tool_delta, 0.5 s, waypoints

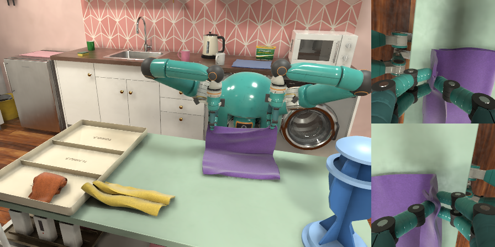R 119 492 1061, 0 100 2, 15 -3 99, 0, tips 0 -6 141, 12 12 145, -12 11 145. L 360 460 1016, 0 100 2, -15 2 -99, 1, tips 0 9 143, 12 -9 145, -12 -9 145. Base. Camera 1408, 0 41 91, 100 -1 0

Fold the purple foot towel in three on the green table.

R499470498500500500499t500515492i500483492m500483492 L501538506500500500499t500480489i500514493m500517492 B500500500
